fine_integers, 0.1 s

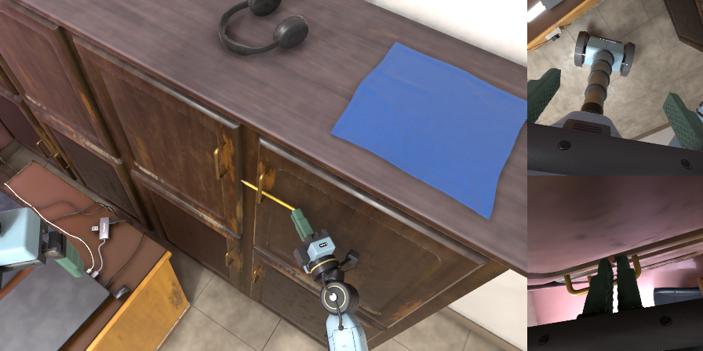R 532 -455 1190, 98 18 -4, -5 7 -100, 6. L 356 -24 1556, 0 0 -100, 0 -100 0, 110. Camera 149 -255 2054, 50 -14 -85, -21 -98 4
53245,-45537,118968,-12699,11374,-10032,648,35620,-2373,155582,31409,25,16,11000

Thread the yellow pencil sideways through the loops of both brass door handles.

55638,-43100,118670,-12711,11383,-10017,37,35634,-2361,155578,31405,25,6,11000
